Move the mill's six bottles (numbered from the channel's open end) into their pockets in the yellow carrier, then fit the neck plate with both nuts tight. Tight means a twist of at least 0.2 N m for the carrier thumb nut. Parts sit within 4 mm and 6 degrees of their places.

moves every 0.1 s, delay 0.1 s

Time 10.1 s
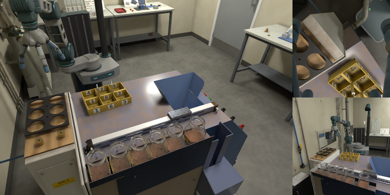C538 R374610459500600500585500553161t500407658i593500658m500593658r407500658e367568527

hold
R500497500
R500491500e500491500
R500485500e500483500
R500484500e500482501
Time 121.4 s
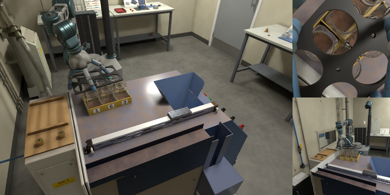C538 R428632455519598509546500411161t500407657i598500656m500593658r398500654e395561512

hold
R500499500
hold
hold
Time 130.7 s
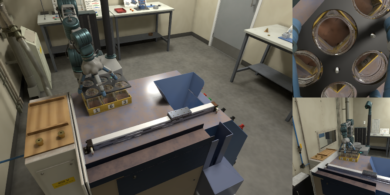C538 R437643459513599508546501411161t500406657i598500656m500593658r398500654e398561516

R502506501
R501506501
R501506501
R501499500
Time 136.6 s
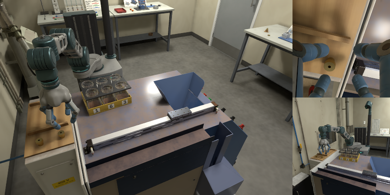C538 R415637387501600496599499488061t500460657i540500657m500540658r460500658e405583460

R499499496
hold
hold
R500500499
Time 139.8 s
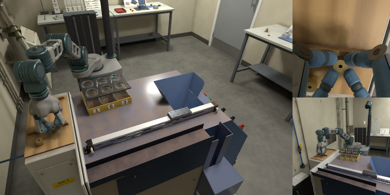C538 R404646385500600500596500473022t500478654i520500653m500519653r480500653e401587457

R504493500t500502500
R509483507500497500500t500503500i496500499r504500499
R515474516500494500500m500496499e509481515
R524476527500490500500t500504499i495500498m500495498r505500498e515471526
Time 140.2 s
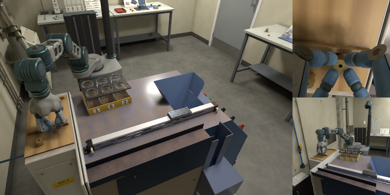C538 R406643386500600500597500475021t500478654i520500653m500518654r480500654e401586458

R533483535500487500500
R535486539500486500500t500504499i495500498m500494498r505500498
R533487540500485500500t500502500
R533489541501485500500t500502500i498500500r502500500
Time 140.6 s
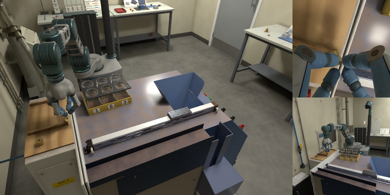C538 R418635400500600499600500492013t500482654i516500652m500514652r485500652e406573471

R492503490500504500500t500502504i501500506m500506506r499500506
R477507472t500498504i500500506r500500506
Rt500500503i503500504m500503504r497500504
Rt500502500i499500501m500498501r501500501
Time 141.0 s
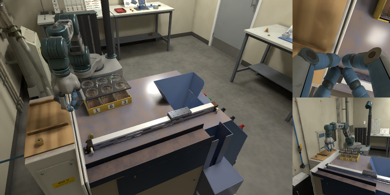C538 R420634402500600499600500495015t500483657i515500656m500517656r485500656e407572474

Rt500504498i496500498m500495498r504500498
R500501498t500507496i490500495m500490495r510500495
R499501498t500498500i502500500m500502500r498500500
Rt500484502i517500502m500516502r483500502
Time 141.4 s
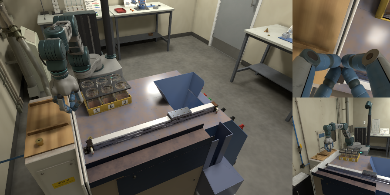C538 R420634401500600499600500495007t500487656i512500656m500513656r488500656e407572473

R499500500t500475502i529500502m500528502r471500502
Rt500473501i532500501m500532501r467500501
Rt500478500i523500500r477500500
hold
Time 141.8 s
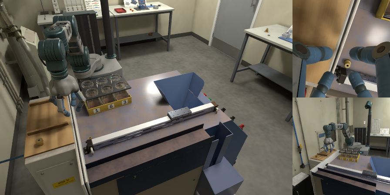C538 R419634401500600499600500495064t500459658i541500658m500542658r458500658e407572473

hold
hold
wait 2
Ri501500500r499500500
Rt500493502i511500501m500508502r486500502
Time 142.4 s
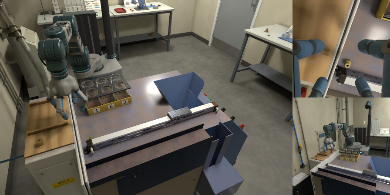C538 R419634401500600499600500495081t500450658i549500657m500550658r451500658e407572473

Rt500479503i540500500m500522503r464500501
Rt500469502i556500492m500535502r448500494
Rt500466498i553500485m500535498r447500484
Ri535500484m500524496r463500483
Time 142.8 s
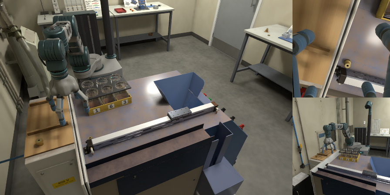C538 R419634401500600499600500494134t500424661i594500656m500576661r409500657e407572473

Rt500489497i518500488m500512497r481500489
Ri511500492r490500492
Ri508500494r492500493
R501500500t500505500m500495500r494500495
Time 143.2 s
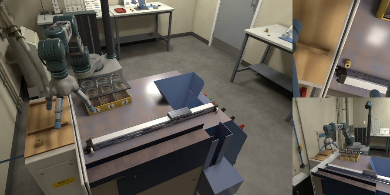C538 R419634401500600499600500494161t500407657i621500641m500594658r381500642e407572473

R505501500500498500500
R511501498500495500500t500505500
R521503496500490500500t500504500m500496500
R529504495501486500500t500501500m500499500
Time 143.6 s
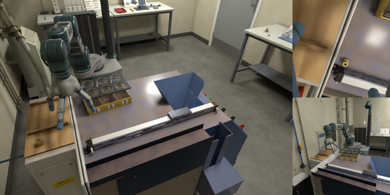C538 R423635401500600499600500499156t500413658i624500638m500588658r376500638e408572473

R536505494501483500500t500504501i499500501m500494502r501500501
R538506493500482500500t500499500i499500500m500500499r501500500
R539508493500482500500t500504501i499500501m500495501r501500501
R539511493500483500500t500507501i495500504m500490502r505500504
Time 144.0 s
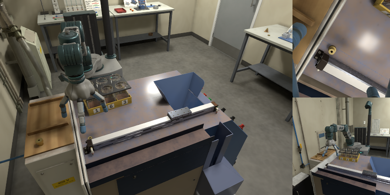C538 R440638398500600500596500528150t500416658i623500639m500584658r377500639e418578466

R533520493500487500500t500511502i493500506m500485503r507500506
R525526494499492500500t500499500i501500499m500500499r499500499
R515522496499496500500t500493498i504500496m500508497r496500496
R507515498
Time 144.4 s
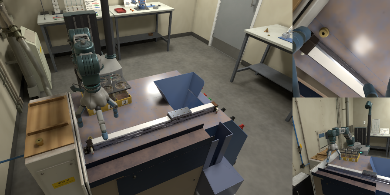C538 R451646396500600500591500541137t500421659i620500641m500577660r380500641e424583463

R502507499
hold
R500500500
hold
hold
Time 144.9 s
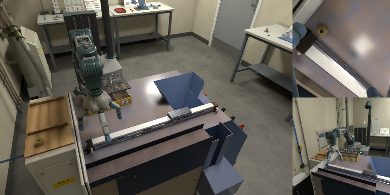C538 R452649395500600500591500541149t500415657i624500638m500584657r376500638e425584462

R500504500
R500511500
R500520500
R499529500
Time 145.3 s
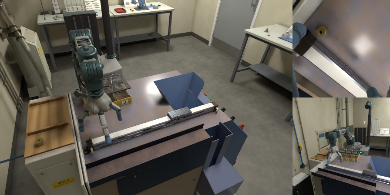C538 R452652395500600500591500541150t500415657i624500638m500584657r376500638e425584462

R499531500
R500526500
R500521500
R500520500
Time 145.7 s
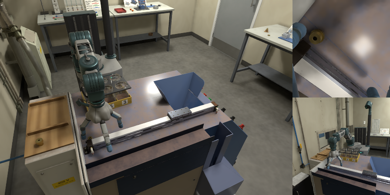C538 R452664395500600500591500541150t500415657i624500638m500584657r376500638e425586461

R503515501
R508507504
R512501506
R514500506
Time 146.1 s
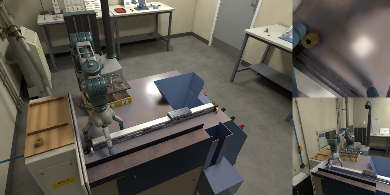C538 R454669397500600500591500541150t500415657i624500638m500584657r376500638e426587461

R514500505
R513500506
R512500506
R511500505t500501500m500498500
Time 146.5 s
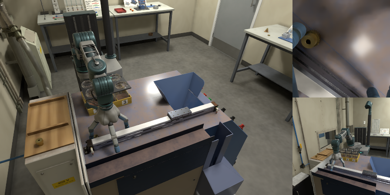C538 R459669399500600500591500541150t500415657i624500638m500584657r376500638e429586462

Rm500495500
R498499499m500498500
R491498496t500506501i500500501m500494501r500500501
R485497493t500510502i498500502m500489502r502500502
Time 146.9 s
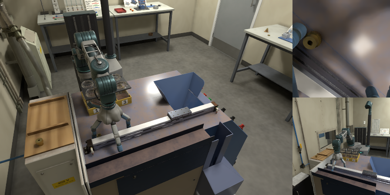C538 R461669399500600500591500541146t500416657i624500638m500580657r376500638e430586462

R482496492t500510502i493500506m500487502r507500506
R480496492t500508499i501500500m500492499r499500500
R481497492t500507499m500493499
R483499492t500508499m500493499
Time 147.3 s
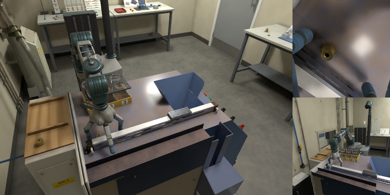C538 R453667396500600500591500541121t500428658i622500640m500568658r378500640e426586461

R487500494t500511499m500490499
R491500496t500511500m500489500
R495499498t500512500m500489500
Rt500512500m500488500
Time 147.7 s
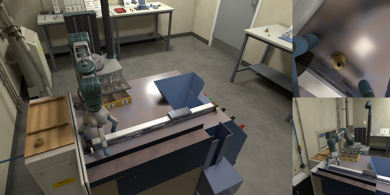C538 R448667394500600500591500541097t500441658i624500638m500557658r376500638e423587460

R500500500t500512500m500488500
Rt500512500m500488500
Rt500512500m500487500
Rt500512500m500487500
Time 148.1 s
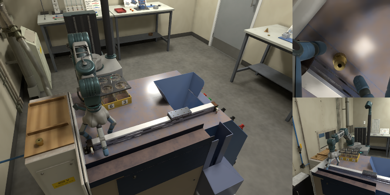C538 R448667394500600500591500541068t500457658i624500638m500543658r376500638e423587460

Rt500503499m500497499
Rt500505499i499500501m500493498r501500501
R501500500t500505500i499500500m500495500r501500500
Rt500504500i500500499m500496500r500500499
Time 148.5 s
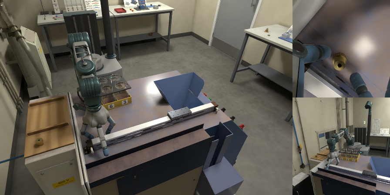C538 R448667394500600500591500541050t500465657i624500638m500534657r376500638e423587460

Rt500499500i501500499m500501500r499500499
Rt500503499i499500501m500494498r501500501
Rt500499500i501500500m500499500r500500501
Rt500503500i498500502m500495499r502500502
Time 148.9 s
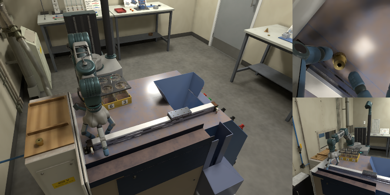C538 R448667394500600500591500541042t500469657i624500638m500530656r376500638e423587460

Rt500503501i501500500m500498501r499500499
R498500500r499500499
R497501499t500504500m500498501
R497501499t500505500m500496501
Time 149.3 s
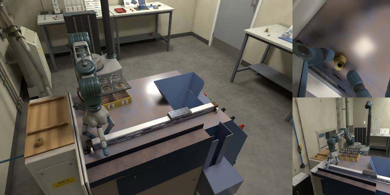C538 R447667394500600500591500541036t500472657i624500638m500527657r376500638e423587460

Rt500505500m500496500
Rt500505500m500495500
Rt500505500m500495500
Rt500505500m500495500
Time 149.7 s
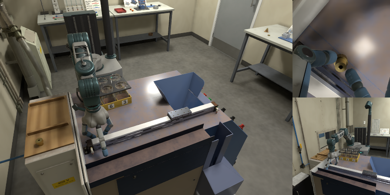C538 R447667393500600500591500541026t500478657i624500638m500522657r376500638e423587460

Rt500505500m500495500
Rt500505500m500495500
Rt500503500m500495500
Rt500502499m500497498r501500501
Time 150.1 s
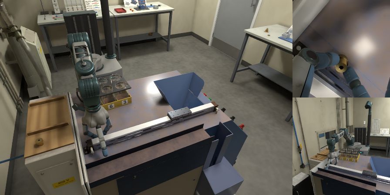C538 R447667393500600500591500541016t500483658i624500638m500518658r376500638e423587460

Rt500505497i497500502m500492495r504500504
Rt500507496i493500506m500489494r507500506
Rr507500506
Rt500507497i493500505r507500505
Ri493500505m500489495r507500505
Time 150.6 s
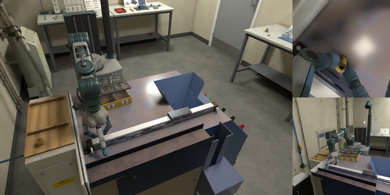C538 R447667393500600500591500541014t500484657i618500643m500517657r382500644e423587460

Ri493500505r507500505
Ri493500505r507500505
Ri493500505r507500505
Ri493500504r507500504
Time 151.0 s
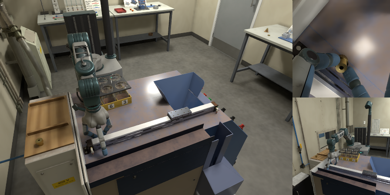C538 R447667393500600500591500541014t500484657i611500648m500517657r390500649e423587460

Ri493500504r506500503
R501495501i493500504r504500502
R501489501i493500504r505500503
R502479501498500499500r505500503
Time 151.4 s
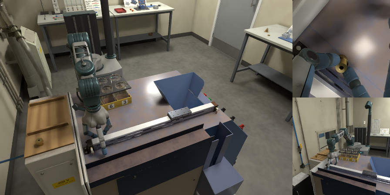C538 R447667394500600500591500541014t500484657i603500653m500517657r397500653e423587460

R503470501
R508470496496500498500r501500500
R516477489493500497500
R522486482491500496500
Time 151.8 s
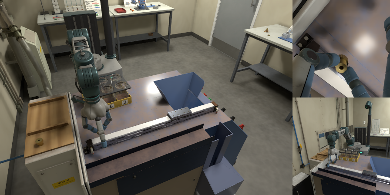C538 R449656393502600496591500541014t500484657i598500656m500517657r402500656e423583463

R525494479490500496500r501500500
R525501478490500496500
R524505479491500496500
R517509485493500496500
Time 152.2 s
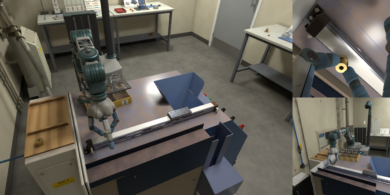C538 R460653383508598481591501541014t500484657i598500656m500517657r402500656e428586461

R508512493496500498500
R502510498
hold
R500501500
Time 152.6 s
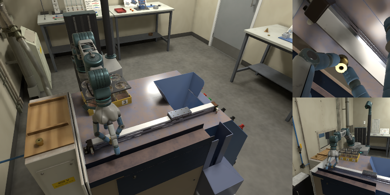C538 R464657380510597477591500541014t500484657i598500656m500517657r403500656e428587461

hold
hold
R499500503
R497500506
R497499506
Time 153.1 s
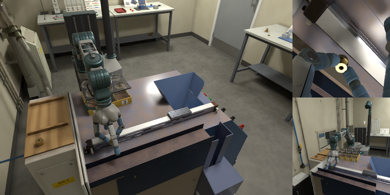C538 R464657381510597477591500541014t500484657i598500656m500517657r403500656e428586461

R497498506
R498498505
R498498505
R497499506
